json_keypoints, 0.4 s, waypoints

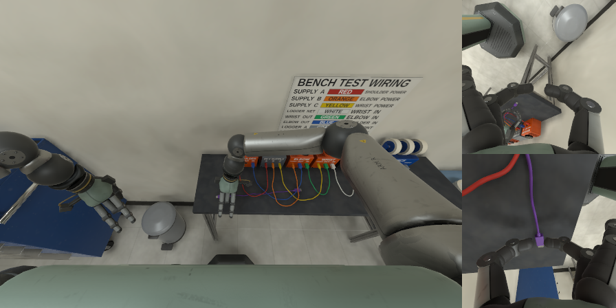R 433 29 27, -6 16 -98, -100 -4 6, 14, tips 0 -17 128, 23 101 130, 0 15 129, -23 99 132. L 346 394 160, 5 -18 -98, 82 57 -6, 16, tips 0 17 129, 23 -102 129, 0 -16 130, -23 -101 131. Base. Head 0 51. Camera 130 3 703, 63 0 -78, 0 -100 0
{"right": {"points": [440.6, 9.8, 144.9, 450.3, 30.0, 25.8, 416.0, 28.8, 27.7], "thumb": [0.0, -17.2, 128.2], "index": [23.0, 101.0, 130.1], "middle": [0.0, 14.8, 129.3], "ring": [-23.0, 99.0, 132.4]}, "left": {"points": [339.8, 415.5, 278.2, 360.6, 404.4, 159.2, 331.2, 384.2, 161.3], "thumb": [0.0, 17.4, 128.5], "index": [23.0, -102.4, 129.1], "middle": [0.0, -16.0, 130.2], "ring": [-23.0, -101.2, 130.5]}, "base": [0.0, 0.0, 0.000], "head": [0.002, 0.890]}

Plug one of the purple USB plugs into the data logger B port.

{"right": {"points": [439.5, 10.1, 116.9, 449.2, 30.7, -2.3, 413.1, 28.1, -0.2], "thumb": [0.0, -17.9, 128.9], "index": [23.0, 102.8, 129.3], "middle": [0.0, 16.2, 130.9], "ring": [-23.0, 102.7, 128.7]}, "left": {"points": [339.4, 416.3, 278.3, 361.2, 405.5, 159.4, 331.3, 384.8, 161.4], "thumb": [0.0, 17.3, 128.6], "index": [23.0, -101.8, 129.5], "middle": [0.0, -16.7, 130.0], "ring": [-23.0, -102.9, 128.8]}, "base": [0.0, -0.6, 0.000], "head": [0.003, 0.888]}
